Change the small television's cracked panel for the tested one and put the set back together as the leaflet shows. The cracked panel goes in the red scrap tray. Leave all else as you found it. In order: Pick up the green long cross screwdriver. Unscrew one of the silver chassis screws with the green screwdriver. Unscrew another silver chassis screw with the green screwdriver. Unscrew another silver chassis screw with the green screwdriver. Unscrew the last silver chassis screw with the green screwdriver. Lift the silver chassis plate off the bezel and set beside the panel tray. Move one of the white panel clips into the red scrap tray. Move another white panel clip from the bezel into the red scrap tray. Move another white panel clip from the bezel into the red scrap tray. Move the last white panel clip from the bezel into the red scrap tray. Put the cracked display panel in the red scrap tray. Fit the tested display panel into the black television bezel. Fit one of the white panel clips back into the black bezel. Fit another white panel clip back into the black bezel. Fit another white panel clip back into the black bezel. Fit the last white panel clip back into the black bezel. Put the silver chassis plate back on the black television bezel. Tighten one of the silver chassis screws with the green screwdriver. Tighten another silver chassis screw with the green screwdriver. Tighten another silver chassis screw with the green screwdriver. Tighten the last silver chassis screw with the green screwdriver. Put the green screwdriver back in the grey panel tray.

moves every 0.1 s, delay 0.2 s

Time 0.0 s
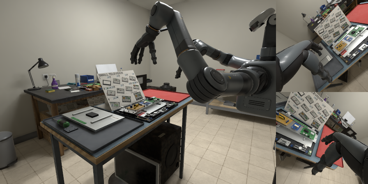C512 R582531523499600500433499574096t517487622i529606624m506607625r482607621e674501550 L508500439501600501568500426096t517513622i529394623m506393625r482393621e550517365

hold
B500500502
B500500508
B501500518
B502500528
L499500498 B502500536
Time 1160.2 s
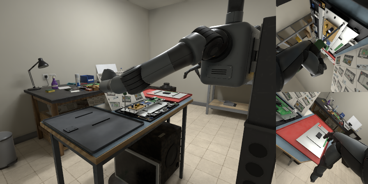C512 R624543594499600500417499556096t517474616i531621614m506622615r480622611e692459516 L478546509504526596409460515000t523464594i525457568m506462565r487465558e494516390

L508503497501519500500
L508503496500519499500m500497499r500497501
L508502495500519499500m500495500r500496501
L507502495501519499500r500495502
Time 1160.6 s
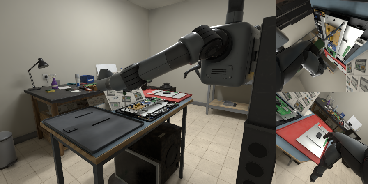C512 R625543594499600500417499556096t517474616i531621614m506622615r480622611e692459516 L483546508532526591418461541000t523464594i525457568m506462565r487464559e493514400

L506503495501519499500m500496499r500495502
L503503497500512500500m500497497r500496501
L500503498500505500500m500499495r500497500
R498500500
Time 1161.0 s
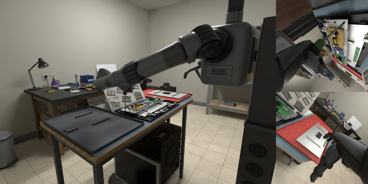C512 R625543594499600500417499556096t517474616i531621614m506622615r480622611e693459516 L487546506556525579431461561000t523464594i525455568m506458567r487461560e493511412

Lm500502497r500502499
Lm500503495r500503499
R499500500 L495500501500498498500r500504498
R500500500 L493497503499497496500m500502494
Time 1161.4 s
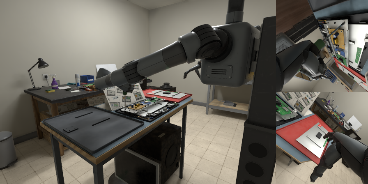C512 R624543594499600500417499556096t517474616i531621614m506622615r480622611e692459516 L487546505557526578433461563000t523464594i525456568m506459567r487462560e494510414

L495494503499497496500m500500493r500501499
L498492502500496499500r500498500
L497493503500491500500
L496495504500485500500
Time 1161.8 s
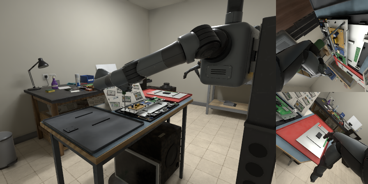C512 R624543595499600500417499556096t517474616i531621614m506622615r480622611e692459516 L485545506555524580429465560000t523464594i525457568m506461566r487465559e494510416

L494498504500482500500
L493499503501482500500
L493499502501482500500
L493499502500481500500
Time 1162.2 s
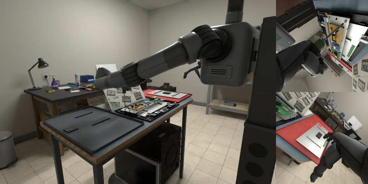C512 R624543594499600500417499556096t517474616i531621614m506622615r480622611e692459516 L482543508537525590417465543000t523464594i525457568m506461565r487464559e493512406

L493499502500481500500
L492500501500481500500
L491500501500482500500
L492499501500482500500
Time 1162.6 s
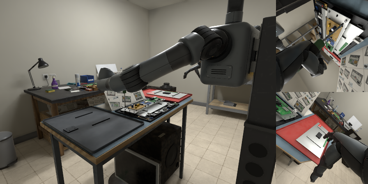C512 R624543594499600500417499556096t517474616i531621614m506622615r480622611e692459516 L478543510510525596408464518000t523464594i525456568m506462565r487463559e494515395

L492499500500482500500
L493500499500482500500
L493500498501481500500
L493500497501481500500
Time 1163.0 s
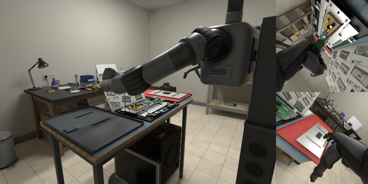C512 R624543594499600500417499556096t517474616i531621614m506622615r480622611e692459516 L473543510483525595407464493000t523464594i525456568m506462565r487463559e495516386

L493501497500482500500
L493501497500482500500
L493500497500482500500
L494500497499482500500
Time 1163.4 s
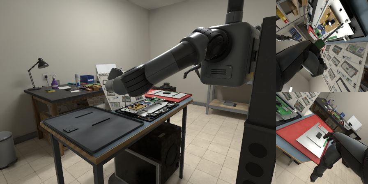C512 R624543594499600500417499556096t517474616i531621614m506622615r480622611e692459516 L468543508457524587413465467000t523464594i525456568m506462565r487463559e496515379

L495500496499482500500
L495499496500483500500
L498499499500488500500
L498499498500492500500
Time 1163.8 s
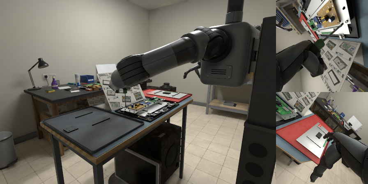C512 R624543594499600500417499556096t517474616i531621614m506622615r480622611e692459516 L465544506435524572425464444000t523464594i525456568m506462565r487463559e493506375

L498499497500494499500
Re500499500 L498499496500494498500e494454519
L497500496499493499500e497465517
Re500500500 L496500496499494500500e499478512
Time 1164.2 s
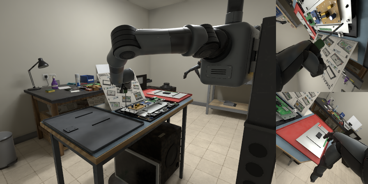C512 R624543594499600500417499556096t517474616i531621614m506622615r480622611e692459516 L464543505426524564433465435000t523464594i525456567m506462565r487463559e488484381

L497502496499495500500e500489507
hold
L500499499499499500500
L500499500
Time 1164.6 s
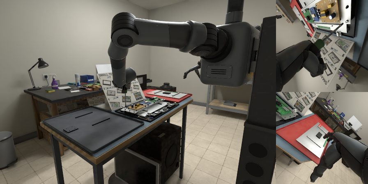C512 R624543594499600500417499556096t517474616i531621614m506622615r480622611e692459516 L462543503422524557438465430000t523464594i525456567m506462565r487463559e487473387

hold
L500501499500497500500
L498500497500489500500
L496499495500484500500
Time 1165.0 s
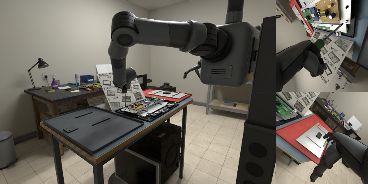C512 R624543594499600500417499556096t517474616i531621614m506622615r480622611e692459516 L462543503421524556439464429000t523464594i525456567m506462565r487463559e487472387

L495500493500482500500
L495500492500481500500
L496500492499480500500
L497500491499480500500
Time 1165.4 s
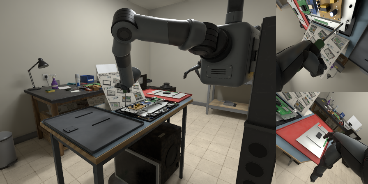C512 R624543594499600500417499556096t517474616i531621614m506622615r480622611e692459516 L460543500410524537457465417000t523464594i525456567m506462565r487463559e487468392

L498501491500481500500e500498518
L500501491500481500500e500499519
L500500491500481500500m500496500r500499500e500501518
L501499492500481500500m500495501r500498500e501502518
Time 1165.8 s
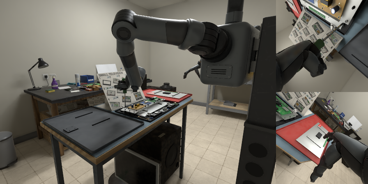C512 R624543594499600500417499556096t517474616i531621614m506622615r480622611e692459516 L458543495404525509482464408000t523464594i525456567m506462565r487463559e487467399

L501499492500481500500m500494501r500497500e501504519
L501499493500481500500e502505520
L501500493500481500500m500497497r500498498e502505520
L503501492500482500500m500500494e503506519
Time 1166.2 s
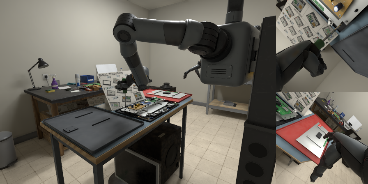C512 R624543594499600500417499556096t517474616i531621614m506622615r480622611e692459516 L458543490405524482508464407000t523464594i525456568m506458567r487462560e487468407

L503500493500482500500
L502500493500481500500m500504496r500502499
L503499492500481500500m500504495r500502498
L504500492500481500500m500504495r500502498
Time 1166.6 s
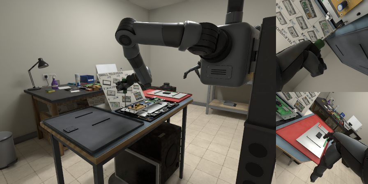C512 R624543594499600500417499556096t517474616i531621614m506622615r480622611e693459516 L459543486413524457533464413000t523464594i525456567m506458567r487462560e488470415

L505500494500482500500m500502494
L505500494500482500500m500500494r500500498
L506501494500481500500m500499494r500498498
L506501494501482500500e505507514
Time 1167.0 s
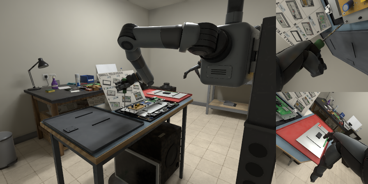C512 R624543594499600500417499556096t517474616i531621614m506622615r480622611e693459516 L462543482429524434556464426000t523464594i525457567m506461566r487464559e490474422

L505500495500486500500
L504499496500489500500m500497499r500498501
L503499497500491500500m500496499r500497501e503500507
L502499499500494500500m500496499r500497501e503497507
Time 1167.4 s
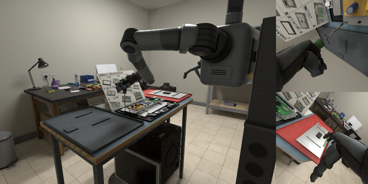C512 R624543594499600500417499556096t517474616i531621614m506622615r480622611e693459516 L465544479447524419573464441000t523464594i525457567m506461565r487463559e492477427

Lm500497498r500497500e502497504
Lm500498496r500498499
Lm500499494r500500497
hold
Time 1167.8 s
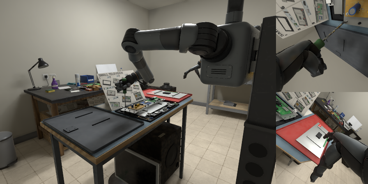C512 R624543594499600500417499556096t517474616i531621614m506622615r480622611e692459516 L466544478453524415577464447000t523464594i525456568m506459567r487461560e493477430

L500500499m500501498r500501499
Lm500501497r500501499
L500500499501500501500m500501495r500501499
L500500498501500502500m500501494r500501498e501496502
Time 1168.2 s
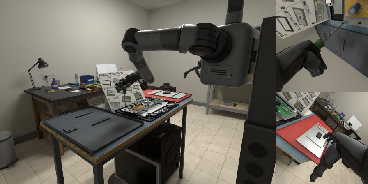C512 R624543594499600500417499556096t517474616i531621614m506622615r480622611e693459516 L466544478453524415577464447000t523464594i525456568m506460566r487462560e493477430

L500500497m500500493e501496502
L500500499500500501500m500499493r500499498e501498502
hold
hold
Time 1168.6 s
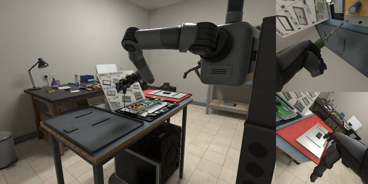C512 R624543594499600500417499556096t517474616i531621614m506622615r480622611e692459516 L466544477452524415577466447000t523464594i525457567m506461566r487464559e493476430

L501500500500500498500
L501500499500500497500
L500500499
L500501500501500498500
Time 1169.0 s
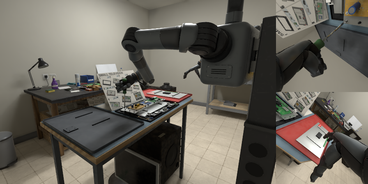C512 R624543594499600500417499556096t517474616i531621614m506622615r480622611e692459516 L466544478452524415577465447000t523464594i525457567m506460566r487463559e493476430

hold
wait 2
L501501499
L501502498
L501502499
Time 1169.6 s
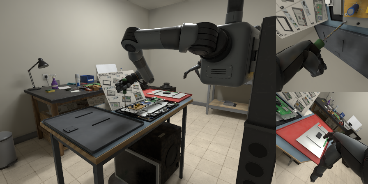C512 R624543594499600500417499556096t517474616i531621614m506622615r480622611e692459516 L466544477453526416576464447000t523465594i525457567m506460566r487463559e493476430

L500502500
L500502500
L500502500
Lm500499499r500499500
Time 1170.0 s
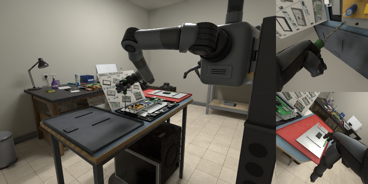C512 R624543594499600500417499556096t517474616i531621614m506622615r480622611e692459516 L466545477453526416576464447000t523465594i525457567m506460566r487463559e493476430

Lm500498498r500498500
Lr500497501
Lm500497496r500497500
L501501500m500498495
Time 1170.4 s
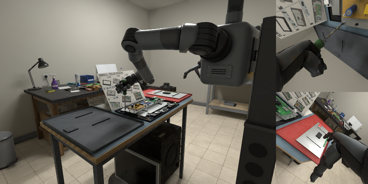C512 R624543594499600500417499556096t517474616i531621614m506622615r480622611e692459516 L466546477453526415576464447000t523465594i525456568m506460566r487463560e493477430

L501503501500501500500m500499494r500498499
L500504501500502500500
L500504501499503499500
L499504501499505499500m500500498r500501500
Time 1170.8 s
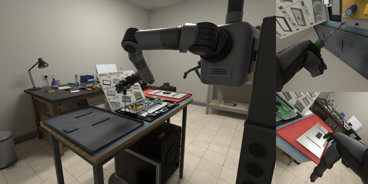C512 R624543594499600500417499556096t517474616i531621614m506622615r480622611e692459516 L466546477453526416576464446000t523464594i525456568m506459566r487462560e493477430

L497503502499508500500m500500497r500501499
L496503503499509500500m500499496
L496503504499510500500m500499495
L496503504499512500500m500498494r500499499
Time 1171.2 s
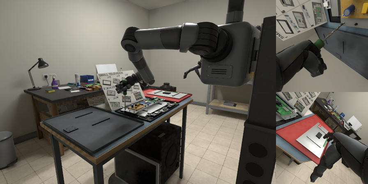C512 R624543594499600500417499556096t517474616i531621614m506622615r480622611e692459516 L465546478447526420572464441000t523464594i525456568m506460566r487463559e492476428

L495503505499515501500m500499494r500498499
L493503506499518501500
L494503507499519500500e497490489
L495503508499519500500
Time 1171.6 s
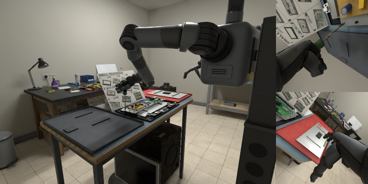C512 R624543594499600500417499556096t517474616i531621614m506622615r480622611e692459516 L463546480433526431560464429000t523465594i525456567m506460566r487463559e491474425

L496503508500519501500
L497503508500520500500m500499499r500499500
L497503508499520500500m500498498
L497503508499520501500m500497497
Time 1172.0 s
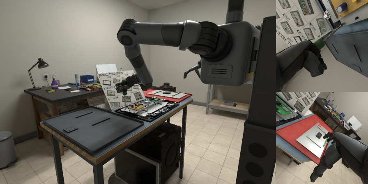C512 R624543594499600500417499556096t517474616i531621614m506622615r480622611e692458516 L460546484416526452538464415000t523465594i525456567m506460566r487463559e489470419

L498503509500520500500r500498500e496502479
L500503509500520500500m500498496e496504477
L500502508500519501500m500498495r500498500
L501502508500519500500
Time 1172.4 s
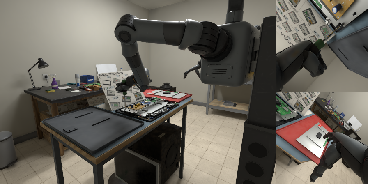C512 R624543594499600500417499556096t517474616i531621614m506622615r480622611e692459516 L458546489406526479511464408000t523465594i525456568m506460566r487463559e488468411

L501503509500520500500
L502503509500520500500e498507478
L503503509500520500500e498509478
L503503508500520500500
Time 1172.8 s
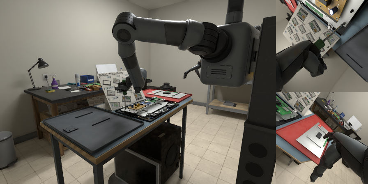C512 R624543594499600500417499556096t517474616i531621614m506622615r480622611e693459516 L458546495403525506485464408000t523465594i525456568m506460566r487462559e487468402

L504503508500520500500
L505503507500519500500
L504504503500512500500
hold
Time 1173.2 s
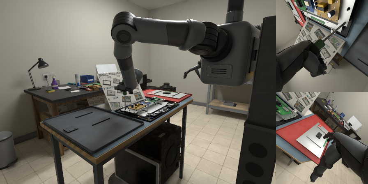C512 R624543594499600500417499556096t517474616i531621614m506622615r480622611e692458516 L460546500409525534459464416000t523465594i525456568m506460566r487462559e486470394

hold
L503503503500508499500
L504503505500515499500
L503503503500513500500
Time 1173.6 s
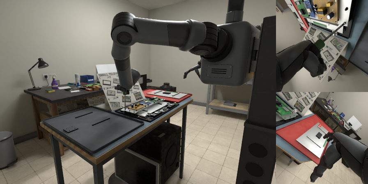C512 R624543594499600500417499556096t517474616i531621614m506622615r480622611e692458516 L461546501413525543451463421000t523465594i525456568m506460566r487462559e486472392

L502503500500509500500
L504503501500507499500
L503503501500506500500e501513493
Re502504498 L503504502500505500500e502519491
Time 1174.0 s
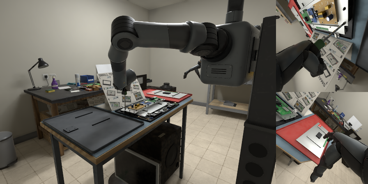C512 R624543594499600500417499556096t517474616i531621614m506622615r480622611e692458516 L462546504422525558437464431000t523465594i525456568m506460566r487462559e487476387

L505505503499505499500e505538484
L503504500500506500500e510553478
L501503498501509500500e515559478
L502503499500511500500e517556485
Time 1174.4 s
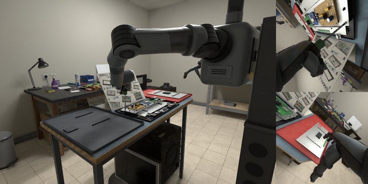C512 R624543594499600500417499556096t517474616i531621614m506622615r480622611e693459516 L464546506427526564432463437000t523465594i525456568m506460566r487462559e488486382

L503503501501513500500m500500498r500501500e516546493
L505503502501515500500m500500497e514535499
R499500500 L507503502501518500500m500499496r500501499
R500500500 L508503502501519500500m500499495
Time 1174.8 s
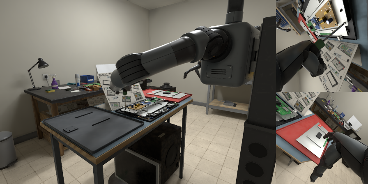C512 R624543594499600500417499556096t517474616i531621614m506622615r480622611e693459516 L465546507439526575422463449000t523465594i525456568m506460566r487462560e494507376

L509503502500519500500m500498495
L509503502500519500500m500498494r500500499
L509503502500519500500
L509503501500520499500
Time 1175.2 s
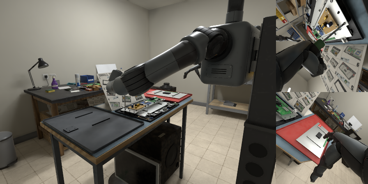C512 R624543594499600500417499556096t517474616i531621614m506622615r480622611e693459516 L470546508462525589411463472000t523465594i525457567m506460566r487463559e496515379

L509503500500520499500
L509502499500519500500
L509502499500519500500
L509502498500519500500
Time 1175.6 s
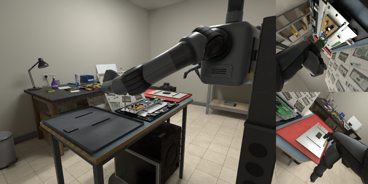C512 R624543594499600500417499556096t517474616i531621614m506622615r480622611e693459516 L475546510489525596407464499000t523465594i525457567m506460566r487463559e495516386

L509502498500519499500
L508502497500519499500
L507502497500519500500
L507502496500519500500
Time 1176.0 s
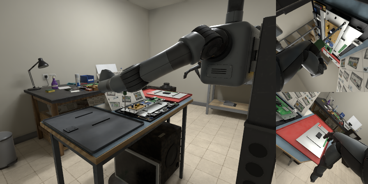C512 R624543594499600500417499556096t517474616i531621614m506622615r480622611e693459516 L480546509517525595411463526000t523465594i525457567m506460566r487463559e494514396

L507502496500519500500
L507502495500520500500
L506502495500518499500
L503502497500510499500
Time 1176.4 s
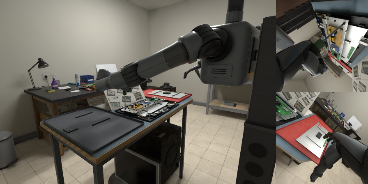C512 R624543594499600500417499556096t517474616i531621614m506622615r480622611e693459516 L484546507543525587422463550000t523465594i525456567m506460566r487463559e493512407

L501502499500503500500m500499499r500499500
Lm500498498r500498501
Lm500497497
Lr500497500
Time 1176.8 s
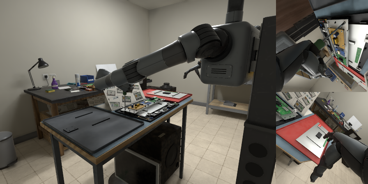C512 R624543594499600500417499556096t517474616i531621614m506622615r480622611e693459516 L487546506557525578431463562000t523465594i525456567m506460566r487463559e494510415

Lm500498495
L497499501499499499500
L496497502499498498500
L497495501500497498500
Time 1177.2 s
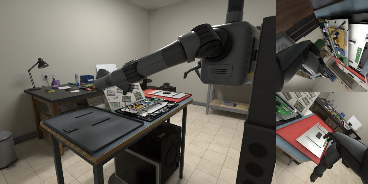C512 R624543594499600500417499556096t517474616i531621614m506622615r480622611e693459516 L487546506557525578431463562000t523464594i525456568m506460566r487462560e494510415

L498494501500496500500
L497495503500490501500
L495497505500484501500
L494499504500482500500
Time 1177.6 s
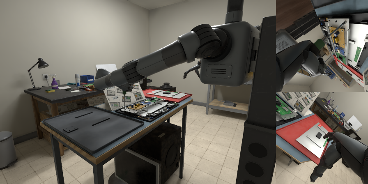C512 R624543594499600500417499556096t517474616i531621614m506622615r480622611e693459516 L485545507554525580427465560000t523464594i525456568m506460566r487461560e494510414

L493500504500481500500
L492500503500481500500e499503472
L492500503500482500500
L492500502500482500500
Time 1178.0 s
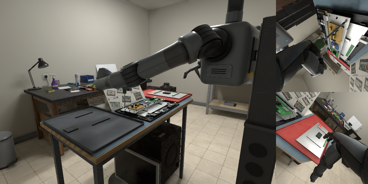C512 R624543594499600500417499556096t517474616i531621614m506622615r480622611e693459516 L482544509532525591415465539000t523464594i525456568m506460566r487461560e493512403

L491501502501481500500
L491500501501481500500
L492499499500482500500
L492499499500482500500
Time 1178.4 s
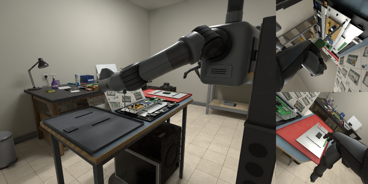C512 R624543594499600500417499556096t517474616i531621614m506622615r480622611e693459516 L477544511505525597407465514000t523464594i525456568m506460566r487461560e493514392

L492499498500482500500
L492499498500481500500
L493499497500482500500
L493500497500482500500
